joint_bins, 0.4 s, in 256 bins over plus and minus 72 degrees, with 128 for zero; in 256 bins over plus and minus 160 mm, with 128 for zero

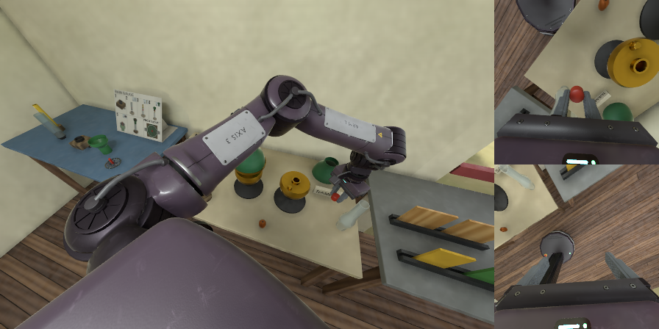R joints 3 130 20 122 -84 45 131, 353 -331 517, 0 0 -100, 0 -100 0, 110. L joints 101 2 -123 60 -66 25 123, 581 37 256, 0 1 -100, 47 89 0, 26. Torso joints 846. Base. Head 44 48. Camera 110 53 797, 48 47 -74, 69 -72 0

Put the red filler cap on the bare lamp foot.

128 128 128 128 128 128 128 255 129 133 129 133 129 125 129 36 128 128 128 128 128 128
